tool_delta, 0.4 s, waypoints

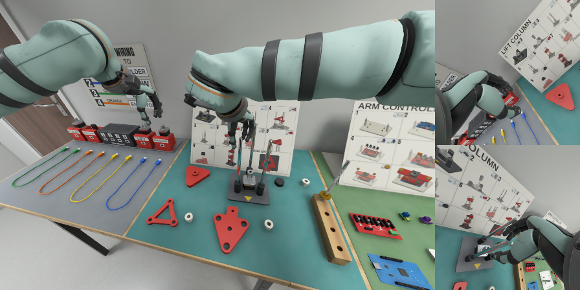R 51 232 322, 0 100 0, 72 0 70, 35, tips 13 15 105, 20 63 105, 6 63 105. L -199 184 390, 0 100 1, -21 1 -98, 34, tips 13 -16 105, 20 -62 106, 5 -63 106. Base. Camera 464, -3 60 80, 100 4 0

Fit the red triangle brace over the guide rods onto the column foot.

R458528456500500500499t500500500i500500500m500500500 L508525547499500532501t500501500i500501500m500500500 B500500500
